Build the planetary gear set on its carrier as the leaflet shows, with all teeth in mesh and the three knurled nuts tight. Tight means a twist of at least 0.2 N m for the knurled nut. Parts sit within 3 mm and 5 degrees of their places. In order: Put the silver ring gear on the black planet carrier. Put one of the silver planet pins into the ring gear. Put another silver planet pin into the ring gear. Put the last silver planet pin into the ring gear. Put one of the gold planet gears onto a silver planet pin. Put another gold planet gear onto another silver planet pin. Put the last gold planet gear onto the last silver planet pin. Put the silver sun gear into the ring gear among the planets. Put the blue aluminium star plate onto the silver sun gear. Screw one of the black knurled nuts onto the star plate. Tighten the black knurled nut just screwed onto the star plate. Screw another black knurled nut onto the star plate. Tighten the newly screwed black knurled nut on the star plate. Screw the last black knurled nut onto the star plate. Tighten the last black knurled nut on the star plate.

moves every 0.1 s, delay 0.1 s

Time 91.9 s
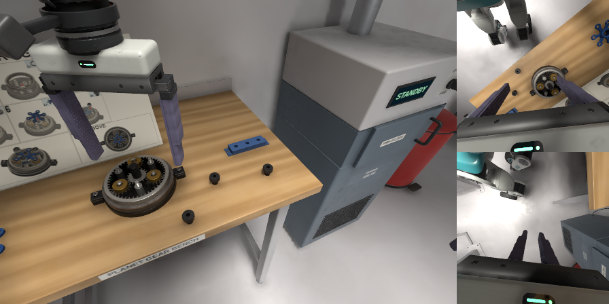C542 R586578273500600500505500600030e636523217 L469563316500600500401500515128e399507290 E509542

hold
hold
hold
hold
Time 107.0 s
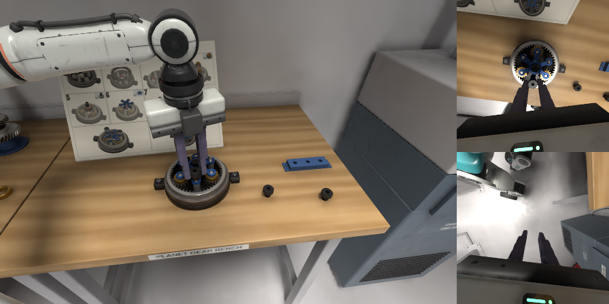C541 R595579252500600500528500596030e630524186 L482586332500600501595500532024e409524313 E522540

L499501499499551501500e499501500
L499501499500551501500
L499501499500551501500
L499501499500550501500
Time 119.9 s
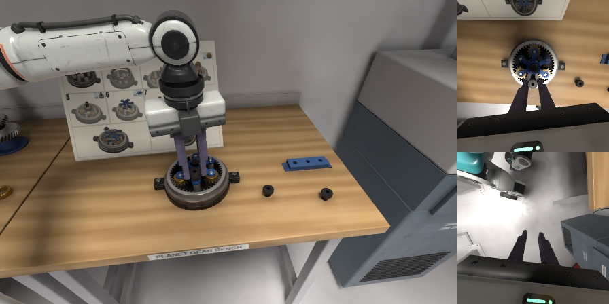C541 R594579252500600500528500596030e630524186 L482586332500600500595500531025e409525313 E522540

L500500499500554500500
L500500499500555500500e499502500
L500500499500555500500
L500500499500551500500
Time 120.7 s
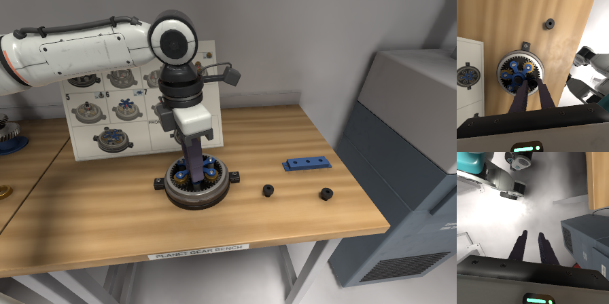C541 R595578252500600500528500596030e630524186 L482586332501600500545500411025e409527314 E522540

L500500499500500500510
L500500499500496500508
L500500499500477500500e499496499
L500500499500457500500
L500500500500448500500
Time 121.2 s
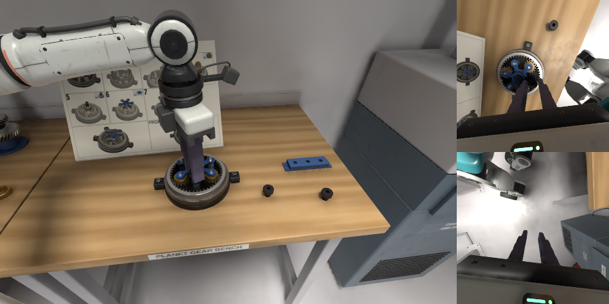C541 R595578252500600500528500596030e630524186 L482586331501600500558500418035e409526314 E522540

L500500500500446500500e502496500
L499500500500446500500
L500499500500446500500
L500500500500446500500e500494499
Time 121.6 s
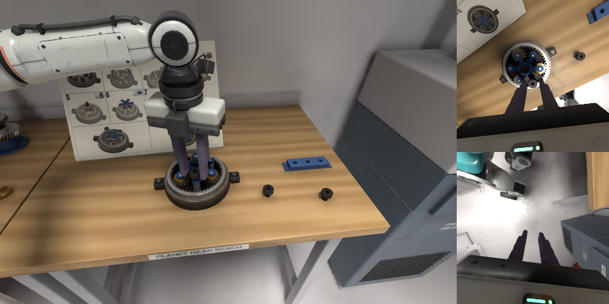C541 R595579252500600500528500596030e630524186 L482586331500600500599500485033e409525314 E522540

L500500500500446500500
L500500500500447500500
L500500500500447500500
L500500500500446500500e500495499
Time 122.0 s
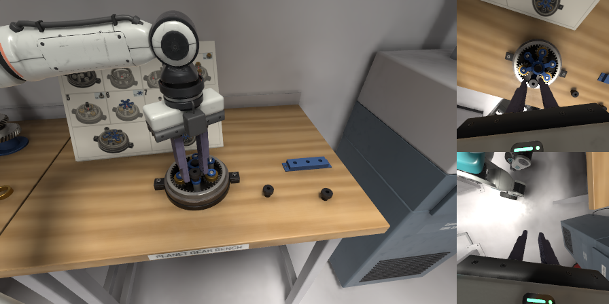C541 R595579252500600500528500596030e630524187 L482586331500600500578500562033e409524313 E522540

L500500500500446500500
L500500500500446500500
L500500500500446499500e501496499
L500500500500446499500
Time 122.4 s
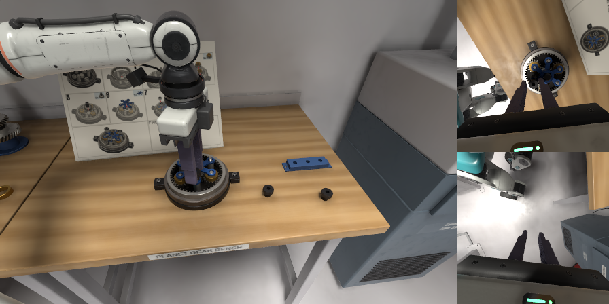C541 R595579252500600500528500596030e630524186 L482586331499600500507500600033e409522313 E522540

L500500500500446500500e501494499
L500500500499446500500
L500500500500447500500
L500500500500447500500e500493498
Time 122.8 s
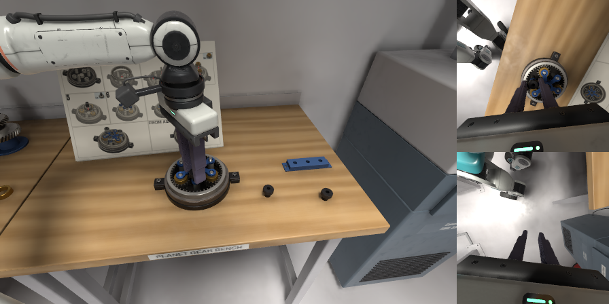C541 R595579252500600500528499596030e630524186 L482586331500600500432500573033e409520313 E522540

L500500500500446499500
L500500500500446499500
L500500500500446500500
L500500500500446500500e502494499
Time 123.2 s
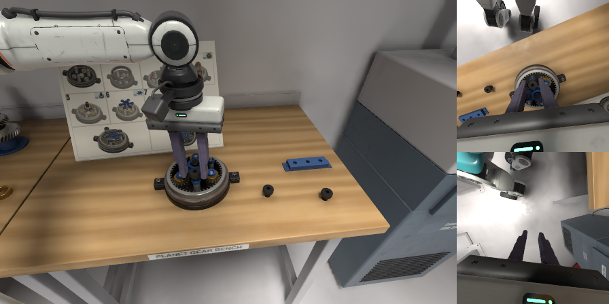C541 R595579252500600500528500596030e630524186 L482586331500600500400500500033e409518312 E522540

L500500500500446500500
L500500500500446499500
L500500500500447499500e500494498
L500500500500447500500
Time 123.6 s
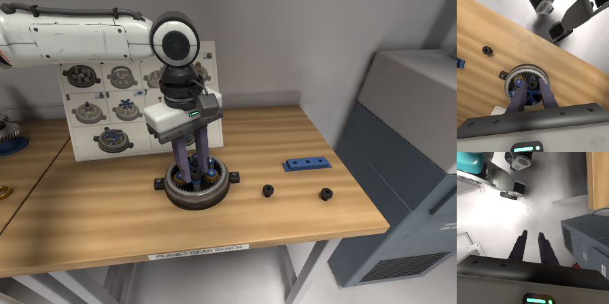C541 R595579252500600500528499596030e630524186 L482586331500600500432500426033e409516311 E522540

L500499500500450500467
L500500500500469500500
L500500500500493500500
L500500500500521500500e499499499
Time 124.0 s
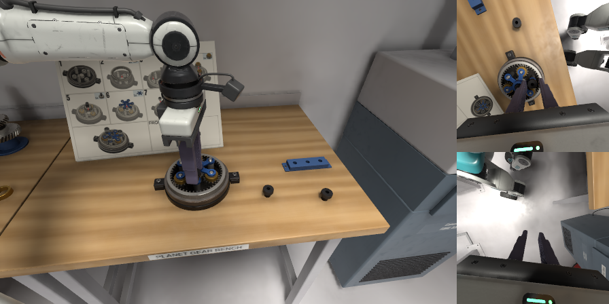C541 R595579252500600500528500596030e630524186 L482586331500600500493500400033e410514311 E522540

L500500500500543500500
L500500499500553500500
L500500498499555500500
L500500498500554500500e500504501
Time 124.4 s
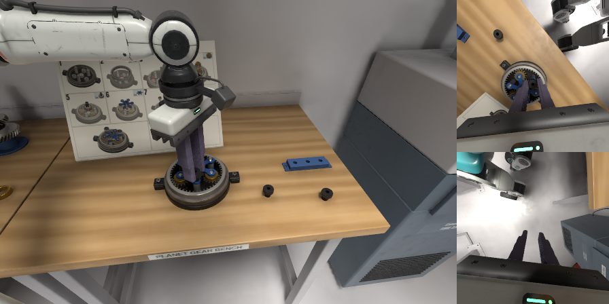C541 R595579252500600500528500596030e630524186 L482586332500600500444500417024e409515311 E522540

L500500498500554500500
L500500498500555501500
L500500498499555501500e501504502
L500500498499554501500
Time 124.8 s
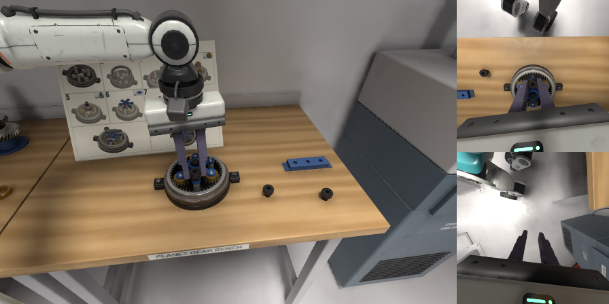C541 R595578252500600500528500596030e630524186 L482586332500600501401500485024e409518312 E522540

L499500498499554501500
L499500498499554501500e500503501
L499500498500554501500
L499500498500554501500
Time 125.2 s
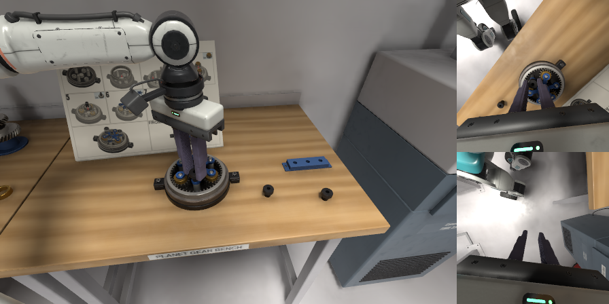C541 R595579252500600500528500596030e630524186 L482586332500600500422500562024e409519312 E522540

L499500498500555501500e501503501
L499500499500555501500
L499500499500554501500
L499500499500554501500e500503501
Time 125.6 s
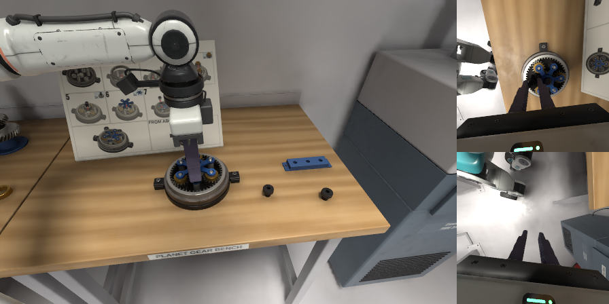C541 R594578252500600500528500596030e630524186 L482586332500600500493500600024e409521313 E522540

L499500499500554501500
L499500499501554501500
L499500499501555501500e499501500
L499500499500555500500
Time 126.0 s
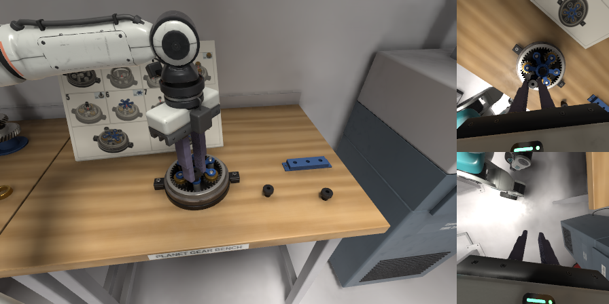C541 R595578252500600500528500596030e630524186 L482586332500600500568500574024e409523313 E522540

L499500499500554500500
L499500499500554501500
L499500499500554501500e499501500
L499500499500554500500
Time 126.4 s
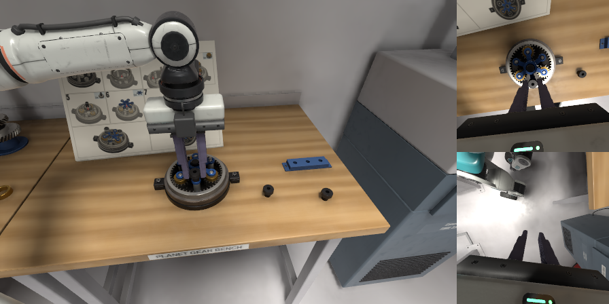C541 R595579252500600500528500596030e630524186 L482586331500600501600500500024e409525314 E522540

L500500499500554501500
L500500499500554501500
L500500499500550501500e499501500
L500500499500531501500
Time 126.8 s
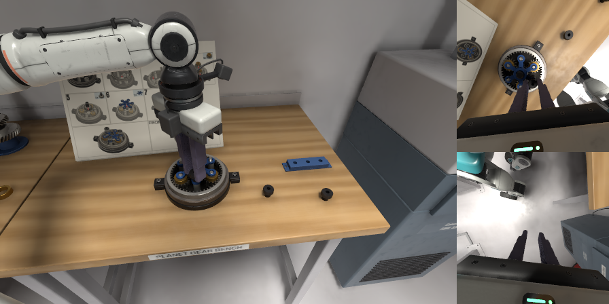C541 R595579252500600500528500596030e630524186 L482587331500600501568500427024e409527314 E522540

L500500499500511501500
hold
L500500499500500500500
hold
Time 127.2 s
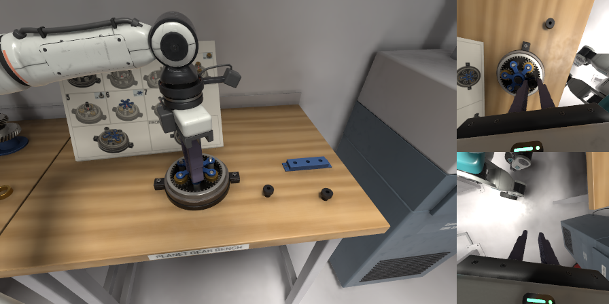C541 R595579252500600500528500596030e630524186 L482587332500600501545500411024e409526314 E522540

L500500499500500500510
L500500499500499500509
L500500499500495500500
L500500499500477500500
L500500500500457500500
L500500500500448500500e501497500
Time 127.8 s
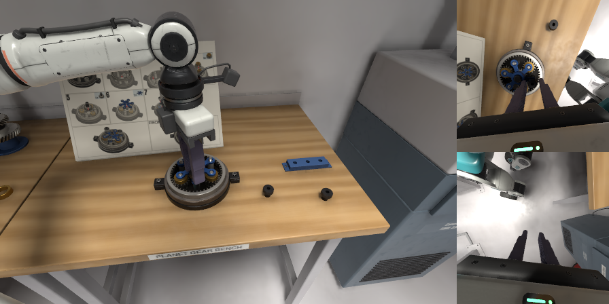C541 R595579252500600500528499596030e630524187 L482587331500600501558500418033e409526314 E522540

L500500500500446500500
L500500500500446500500e500495499
L500500501500446499500
L500499500500446499500
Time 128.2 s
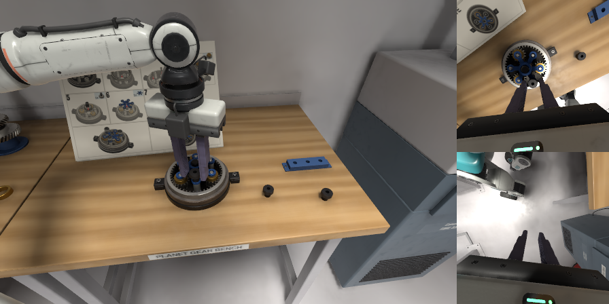C541 R595579252500600500528500596030e630524186 L482587331500600500599500485033e409525314 E522540

L500499500500446500500e499495499
L500500500500446500500
L500500500500446500500
L500501500500447500500e500495499
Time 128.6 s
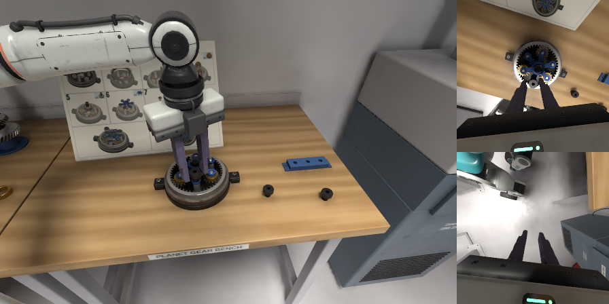C541 R595579252500600500528499596030e630524187 L482586331500600501578500563033e409523313 E522540

L500500500500447500500
L500499500500446500500
L500500500500446500500e500495499
L500501500500446499500
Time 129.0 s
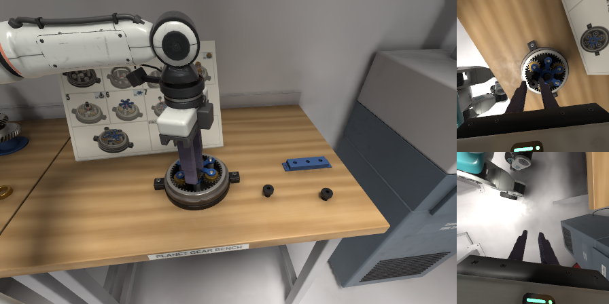C541 R595579252500600500528500596030e630524187 L482586331499600500507500600033e409522313 E522540

L500500499500446499500
L500500499499446500500e500495499
L500500500499446500500
L500500501500447500500
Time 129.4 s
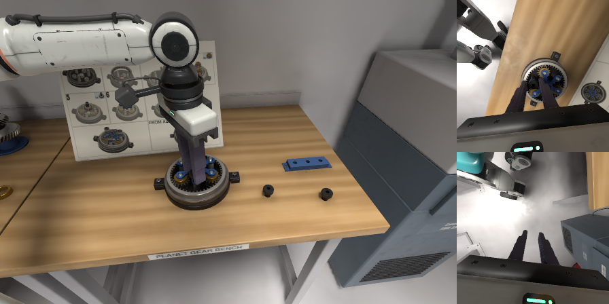C541 R595579252500600500528500596030e630524186 L482587331500600500432500573033e409520312 E522540

L500500500500447500500e499495498
L500500500500446500500
L500500500500446500500
L500500500500446499500e499495498
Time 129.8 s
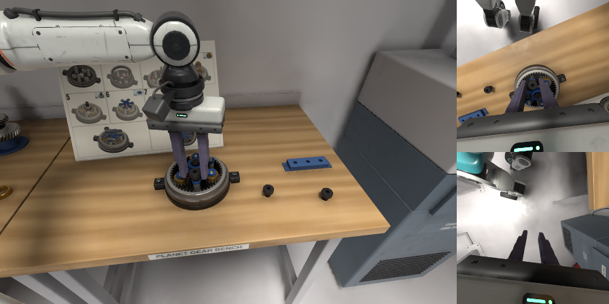C541 R595579252500600500528500596030e630524186 L482586331500600500400500500033e409518312 E522540

L500500500500446499500
L500500500500446500500
L500500500500446500500e501493498
L500500500500447500500
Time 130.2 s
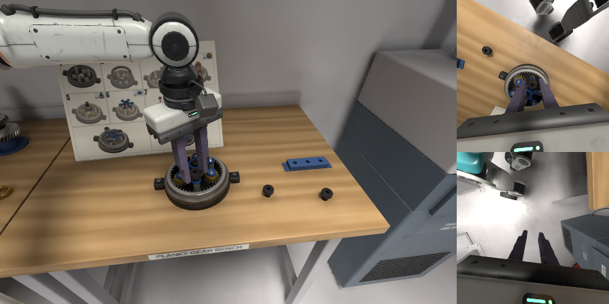C541 R595579252500600500528499596030e630524187 L482587331500600500432500426033e409516311 E522540

L500499500500450500467
L500500500500469500500
L500500500500494500500
L500500500500521500500
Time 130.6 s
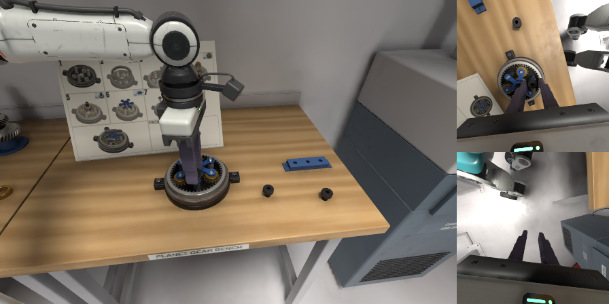C541 R595579252500600500528500596030e630524186 L482587331500600500493500400033e410514311 E522540

L500500499500542500500e499502500
L500500499500551500500
L500500498500553500500
L500500498500553500500
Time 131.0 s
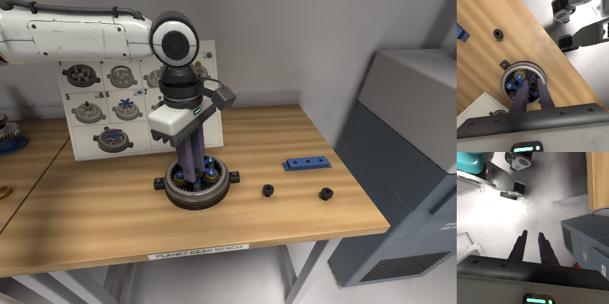C541 R595578252500600500528500596030e630524186 L482586332500600500445500416024e409515311 E522540

L500500498500553500500e500503501
L500500498500553501500
L500500498500553501500
L500500498499553501500
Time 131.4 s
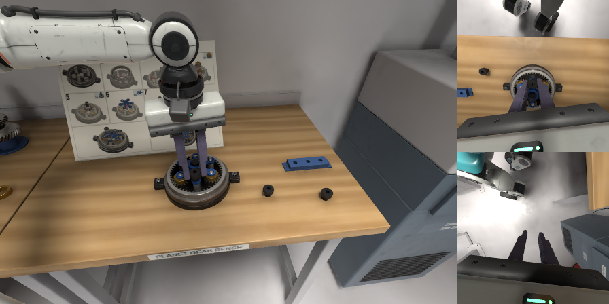C541 R595578252500600500528500596030e630524186 L482587332500600501402500481024e409517312 E522540

L499500498499553501500e500503501
L499500498499553501500
L499500498500553501500
L499500498500553501500e501502501
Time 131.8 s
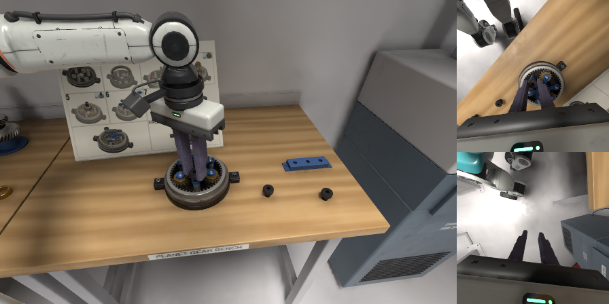C541 R594579252500600500528500596030e630524186 L482587332500600500418500558024e409520312 E522540

L499500498500553501500
L499500498500553501500
L499500499500553501500
L499500499500553501500e501502501
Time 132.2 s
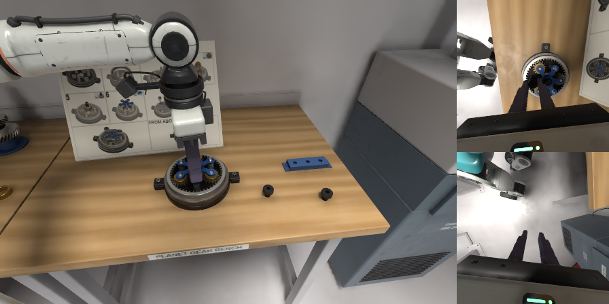C541 R595579252500600500528500596030e630524186 L482587332501600500485500599024e409522313 E522540

L499500499500553501500
L499500499501553501500
L499500499501553501500
L499500499500553501500e499501500
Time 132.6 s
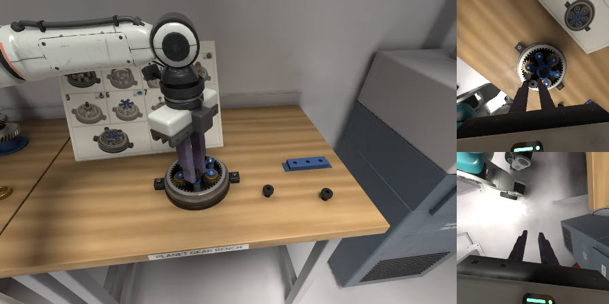C541 R595579252500600500528500596030e630524186 L482587331500600500560500580024e409523313 E522540

L499500499500553500500
L499500499500552500500
L499499499500552501500
L499499500500553501500e499501500
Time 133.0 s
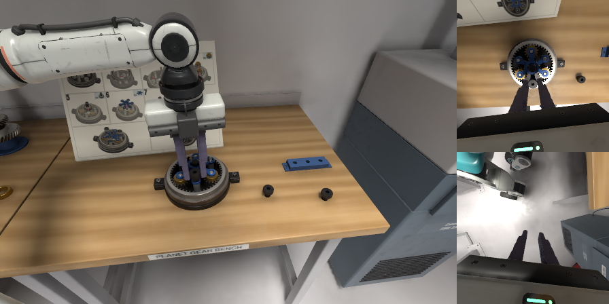C541 R595579252500600500528500596030e630524186 L482587331500600500599500512024e409525313 E522540

L500500500500550500500
L500500500500531500500
L500500500500511500500
hold
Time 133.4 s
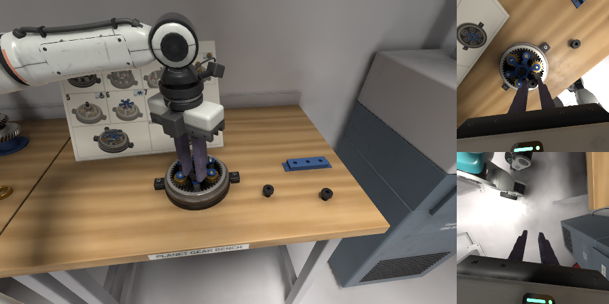C541 R595579252500600500528500596030e630524186 L482587331500600500586500450025e409526314 E522540

hold
L500500500500514500500
L500500500500526500500
L500500500500518500500
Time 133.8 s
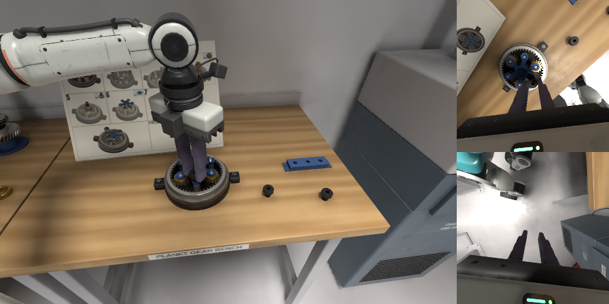C541 R595579252500600500528500596030e630524186 L482587331500600500581500441025e409526314 E522540

L500500500500507500500
hold
hold
L500500500500501500510
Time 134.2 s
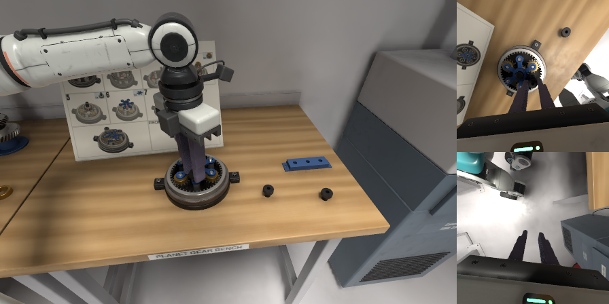C541 R595579252500600500528500596030e630524186 L482587331500600500571500429025e409527314 E522540

L500500500500501500508
hold
hold
hold
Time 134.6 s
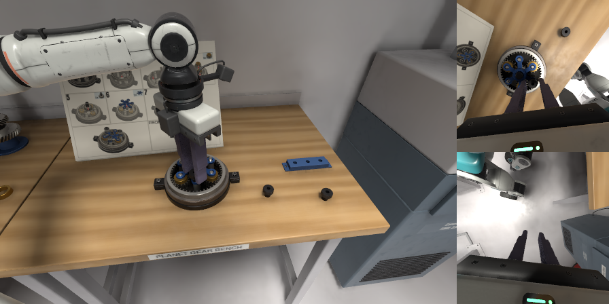C541 R595579252500600500528500596030e630524186 L482587331500600500570500429033e409527314 E522540

hold
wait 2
L503489500500497500500
L509480500500494500500e509487502
L524482500500490500500
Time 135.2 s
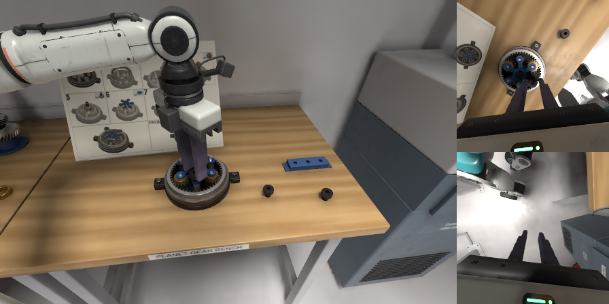C541 R595579252500600500528500596030e630524186 L483584332501600500572500431033e409526314 E522540

L538490501500486500509
L546498501500484500500
L547504501500483500500
L546510501500483500500e544497507
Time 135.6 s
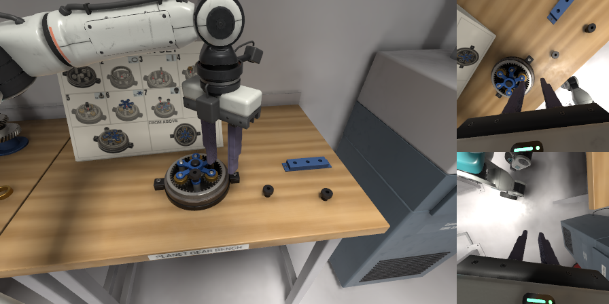C541 R595579252500600500528500596030e630524186 L499580332500600500585500448042e423522318 E522540

L545515502500484499500
L542520502501484499500
L536525501501483499500
L524526501501483499500
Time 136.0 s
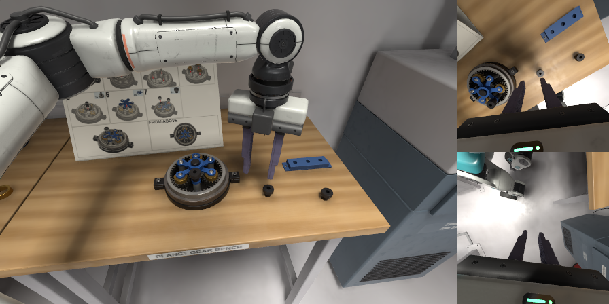C541 R595578252500600500528500596030e630524187 L518587333499600500596500471042e443522321 E522540

L513523501500485499500
L505513501500491499500
L501504501
L500501500501500500500
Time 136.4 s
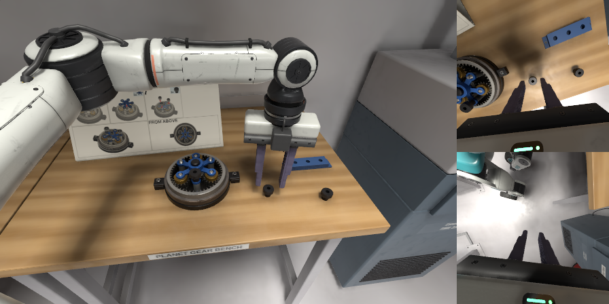C541 R595578252500600500528500596030e630524186 L524595333500600500599500489042e450526321 E522540

hold
L500501500
L500506500
L500512500e499502500
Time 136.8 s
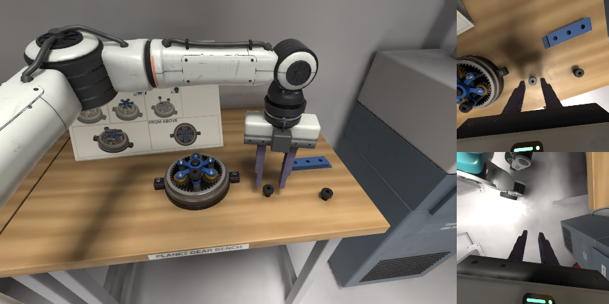C541 R595578252500600500528500596030e630524186 L524596333500600501599500489042e450526321 E522540

L500514501
L500512501
L500508500
hold
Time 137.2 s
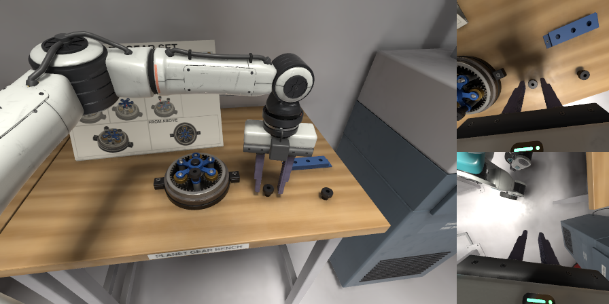C541 R595578252500600500528500596030e630524187 L524601333500600501599500489042e450528322 E522540

hold
L500499500500500500460
L500499500500500500460
L500500500500500500460
hold
L500500500500500500467
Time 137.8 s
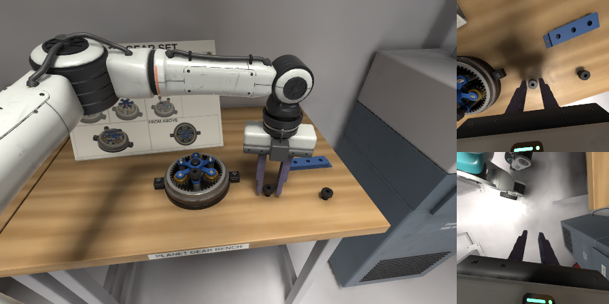C541 R595578252500600500528500596030e630524187 L524601333500600501599500489025e450528322 E522540

hold
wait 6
L498489500500495500500
L495478502500489500500
L488472506500485500500
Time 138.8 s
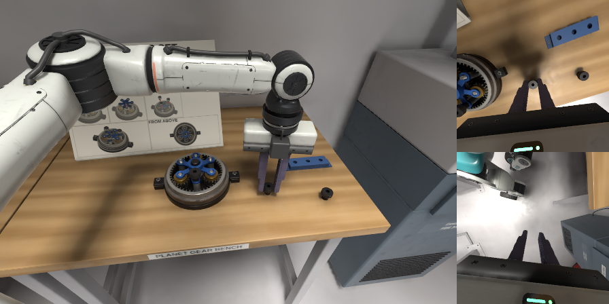C541 R595578252500600500528500596030e630524186 L523598333500600501600500494024e449527321 E522540

L478471509499484500500
L471474512499483500500e474486498
L466480515500482500500e471488497
L463485516500483501500e471494497
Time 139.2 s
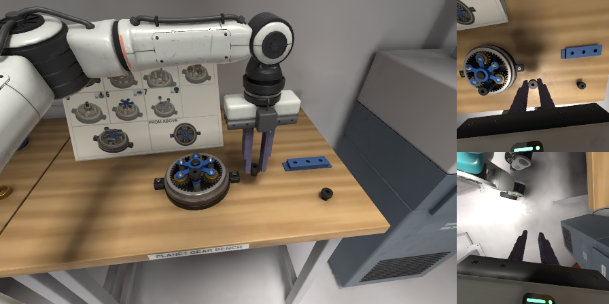C541 R595578252500600500528500596030e630524186 L513587338500600500598500520024e441522321 E522540

L462489516500483501500e471496496
L462492516500483500500e471497495
L464496515500483500500e472499494
L471501512500483500500
